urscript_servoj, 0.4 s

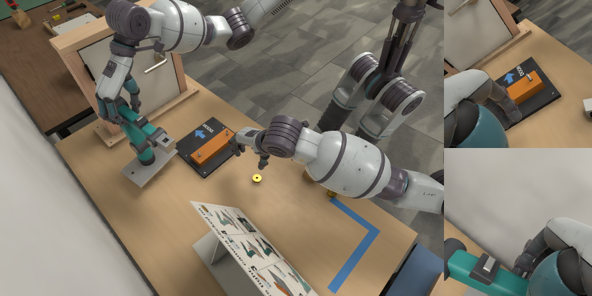R joints 55 17 -26 87 36 -84 -2, 817 -96 1041, 0 0 -100, 87 49 0, 28, tips 22 34 153, 30 82 154, 6 83 155. L joints 23 33 -31 117 53 -74 -27, 497 72 853, 0 0 -100, -36 93 0, 70, tips 22 -13 153, 30 -103 155, 6 -103 155. Torso joints 554. Base. Camera 736 520 1577, -18 -58 -80, -93 38 -6
servoj([0.9653, 0.3023, -0.4547, 1.5208, 0.6362, -1.4576, -0.0262]) # right
rq_move(195) # right
set_thumb([0.022, 0.034, 0.153]) # right
set_index([0.030, 0.082, 0.154]) # right
set_middle([0.006, 0.083, 0.155]) # right
servoj([0.4026, 0.5772, -0.5449, 2.0431, 0.9246, -1.2920, -0.4688]) # left
rq_move(105) # left
set_thumb([0.022, -0.013, 0.153]) # left
set_index([0.030, -0.103, 0.155]) # left
set_middle([0.006, -0.103, 0.155]) # left
set_torso([0.554])
set_base([0.000, 0.000, 0.0000])

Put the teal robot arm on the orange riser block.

servoj([0.9975, 0.3484, -0.4489, 1.5114, 0.9418, -1.5290, -0.3964]) # right
rq_move(227) # right
set_thumb([0.025, 0.060, 0.145]) # right
set_index([0.030, 0.064, 0.149]) # right
set_middle([0.006, 0.074, 0.151]) # right
servoj([0.3983, 0.5781, -0.5455, 2.0427, 0.9244, -1.2898, -0.4696]) # left
set_thumb([0.022, -0.012, 0.153]) # left
set_middle([0.006, -0.104, 0.155]) # left
set_base([0.000, 0.000, 0.0002])
